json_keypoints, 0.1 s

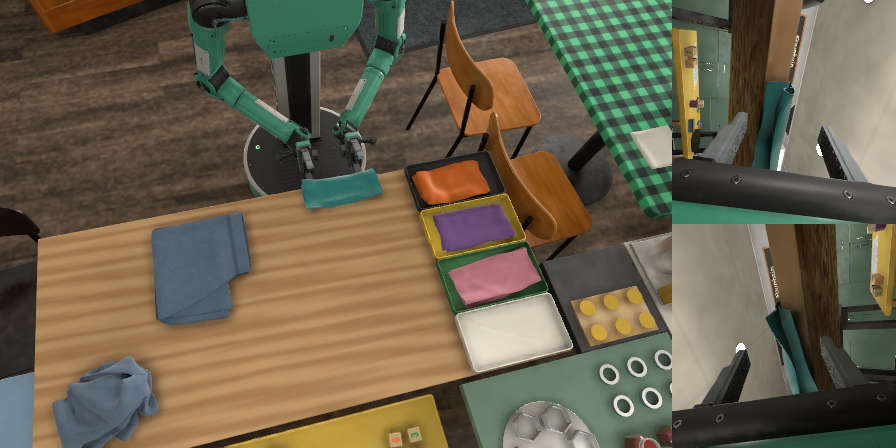R 413 -60 -15, 94 -1 35, 35 0 -94, 76. L 413 111 -18, 94 0 35, -35 0 94, 76. Base. Camera 1159 -210 1293, -39 13 -91, 25 97 3
{"right": {"points": [300.0, -59.0, -56.9, 395.9, -59.7, 29.7, 429.1, -59.7, -60.2]}, "left": {"points": [300.9, 111.4, -59.8, 396.7, 111.2, 27.1, 430.1, 110.8, -63.1]}, "base": [0.0, 0.0, 0.000]}

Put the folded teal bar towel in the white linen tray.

{"right": {"points": [314.7, -58.8, -51.1, 410.9, -59.5, 35.1, 443.8, -59.6, -54.9]}, "left": {"points": [316.5, 111.5, -53.9, 412.7, 111.2, 32.5, 445.7, 110.9, -57.9]}, "base": [0.1, 0.0, 0.000]}
